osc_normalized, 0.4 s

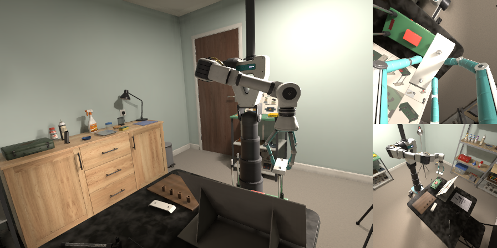R 364 291 943, 3 -1 -100, -15 99 -2, 53, tips 0 -38 200, 24 16 200, -28 16 199. Camera 1170 476 1307, -74 -64 -22, -64 76 -8

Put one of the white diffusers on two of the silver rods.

[0.000, 0.000, 0.000, 0.000, 0.000, 0.000, 0.32, 0.000, -0.037, 0.002, 0.026, 0.014, -0.003, -0.021, 0.011, -0.008]
